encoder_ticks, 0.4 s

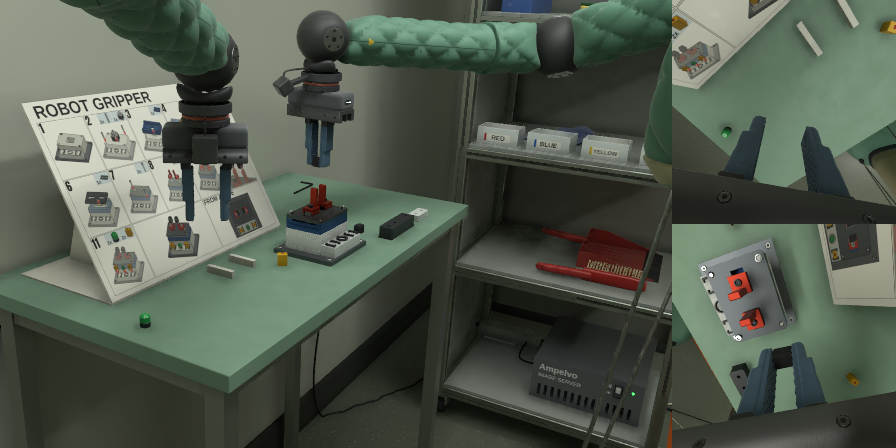R joints 70 10 -84 91 -110 93 -29, 713 194 947, 1 0 -100, 95 32 0, 16. L joints 93 80 -114 121 78 -71 14, 580 483 932, 0 0 -100, -49 -87 0, 35. Torso joints 775. Base. Camera -243 906 1224, 74 -59 -32, -61 -79 4
2850,2157,1095,3084,797,3103,1720,16,3102,2956,747,3421,2938,1241,2202,35,775,0,0,2048

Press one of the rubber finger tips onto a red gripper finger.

2840,2121,1077,3107,790,3105,1733,0,3102,2955,747,3422,2938,1240,2204,35,775,0,0,2048
